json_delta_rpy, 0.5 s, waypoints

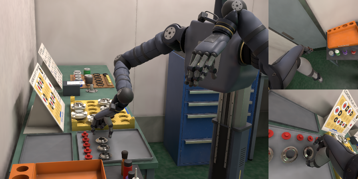R 406 -339 870, 0 0 -100, 49 -87 0, 43, tips 15 7 124, 15 86 125, 6 44 74, -10 40 66, -21 39 60. L 468 250 1272, 0 0 -100, -100 0 0, 96, tips 15 12 123, 21 -106 124, 4 -106 125, -13 -107 122, -28 -104 102. Base. Camera 1276 875 1524, -63 -72 -28, -76 65 3

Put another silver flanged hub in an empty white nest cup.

{"right": {"position": {"x": -0.2, "y": -0.6, "z": -28.9}, "grip": 0.28, "thumb": {"thumb_x": 0.0, "thumb_y": 8.8, "thumb_z": 0.0}, "index": {"index_x": 0.0, "index_y": -9.7, "index_z": 0.1}, "middle": {"middle_x": 0.0, "middle_y": 0.0, "middle_z": 0.1}, "ring": {"ring_x": 0.0, "ring_y": 0.0, "ring_z": -0.6}, "little": {"little_x": 0.1, "little_y": 0.7, "little_z": -0.9}}, "left": {"position": {"x": 0.0, "y": -0.3, "z": 0.0}}, "base": {"forward": 0.1, "left": -0.1, "turn_left": 0.0}}
